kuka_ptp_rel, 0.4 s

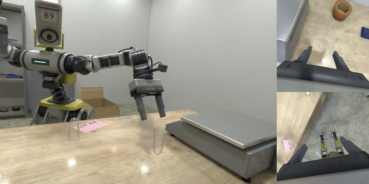R joints 116 0 -72 66 -72 115 -105, 401 45 280, 0 0 -100, 0 -100 0, 110. L joints 18 105 -23 79 86 -61 37, 390 697 120, 36 40 -84, 75 -66 0, 70. Torso joints 355. Camera 935 765 298, -96 -22 -19, -24 97 9

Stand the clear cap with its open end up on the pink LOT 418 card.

L: PTP_REL {A1 -4.04, A2 -4.21, A3 5.25, A4 -3.49, A5 -3.18, A6 -0.36, A7 -1.38}
L: GRIP(64.9)
